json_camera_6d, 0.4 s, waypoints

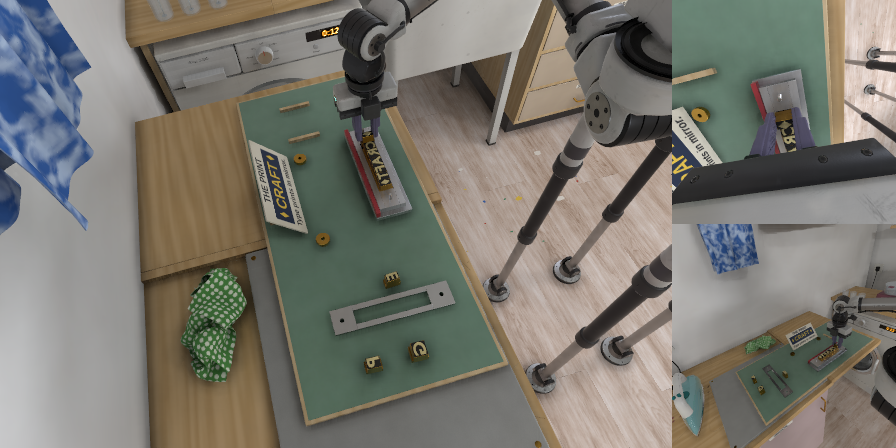R 62 -187 929, 8 53 84, 96 -26 7, 23. Base. Camera 1624, -8 -53 -84
{"arm": {"position": [0.062, -0.187, 0.929], "rotation": [-0.260, -0.805, 0.533, 0.962, -0.261, 0.074], "gripper": 0.023}, "base": [0.000, 0.000, 0.000]}

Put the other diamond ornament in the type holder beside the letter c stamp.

{"arm": {"position": [0.062, -0.184, 0.930], "rotation": [-0.265, -0.804, 0.533, 0.961, -0.266, 0.077], "gripper": 0.019}, "base": [-0.001, 0.000, 0.000]}
